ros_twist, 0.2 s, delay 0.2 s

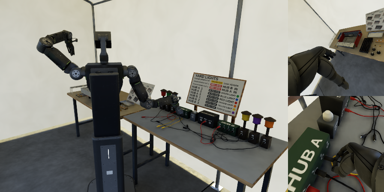R 226 -697 858, 54 -21 -82, -81 -40 -43, 0, tips 14 33 91, 16 48 92, 6 37 54, -8 34 49, -18 34 44. L 479 305 1435, 0 0 -100, -100 0 0, 81, tips 13 10 103, 18 -89 104, 3 -90 105, -11 -90 102, -24 -88 86. Base. Camera -1462 -54 1570, 95 -16 -28, -16 -99 0

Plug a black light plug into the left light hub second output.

right_twist: {linear: {x: 0.004, y: -0.010, z: -0.001}, angular: {x: 0.00, y: 0.00, z: 0.00}}
right_gripper: {position: 0.000}
right_thumb: {thumb_x: 0.002, thumb_y: 0.012, thumb_z: -0.007}
right_index: {index_x: 0.002, index_y: -0.005, index_z: -0.004}
right_middle: {middle_x: 0.000, middle_y: 0.005, middle_z: -0.003}
right_ring: {ring_x: 0.000, ring_y: 0.000, ring_z: 0.000}
right_little: {little_x: 0.000, little_y: 0.000, little_z: 0.000}
left_twist: {linear: {x: 0.000, y: 0.003, z: -0.001}, angular: {x: 0.00, y: 0.00, z: 0.00}}
left_gripper: {position: 0.081}
left_thumb: {thumb_x: 0.000, thumb_y: 0.000, thumb_z: 0.000}
left_index: {index_x: 0.000, index_y: 0.000, index_z: 0.000}
left_middle: {middle_x: 0.000, middle_y: 0.000, middle_z: 0.000}
left_ring: {ring_x: 0.000, ring_y: 0.000, ring_z: 0.000}
left_little: {little_x: 0.000, little_y: 0.000, little_z: 0.000}
cmd_vel: {linear: {x: 0.000, y: 0.000}, angular: {z: 0.00}}
